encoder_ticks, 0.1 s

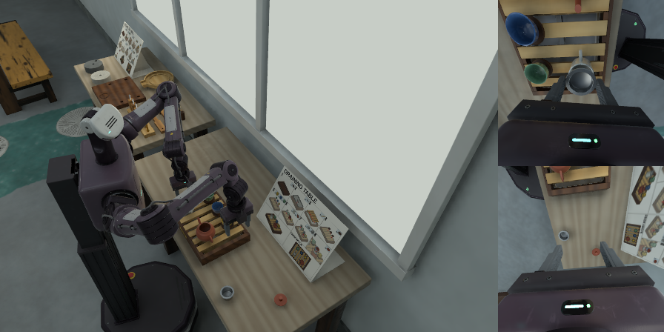R joints 147 46 -136 104 -82 35 30, 464 -293 314, 0 0 -100, 97 25 0, 73. L joints 112 28 -110 133 -70 8 -69, 313 77 151, 0 0 -100, -99 -14 0, 59. Torso joints 729. Base. Camera 269 -1129 1440, 20 70 -69, 96 -28 -1
3726,2570,496,3229,1117,2446,2390,73,3326,2367,799,3561,1247,2142,1267,59,729,0,0,2048

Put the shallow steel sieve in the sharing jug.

3726,2570,496,3229,1117,2446,2390,73,3319,2363,795,3558,1250,2133,1266,53,729,0,0,2048
